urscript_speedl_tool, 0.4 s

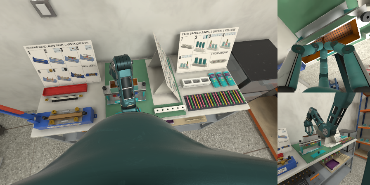R -95 621 400, 7 100 3, 62 -2 -79, 4, tips 0 -10 151, 9 5 151, -9 5 151. Base. Head -7 62. Camera 823, 0 88 47, 100 0 0

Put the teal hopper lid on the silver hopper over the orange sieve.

speedl(in_tool([0.000, 0.000, -0.034, 0.00, 0.00, 0.00]), a=5)
rq_move(209)
set_thumb([0.000, -0.019, -0.001])
set_index([0.017, 0.011, 0.000])
set_middle([-0.019, 0.010, -0.001])
set_base([0.000, 0.000, 0.000])
set_head([0.00, 0.00])
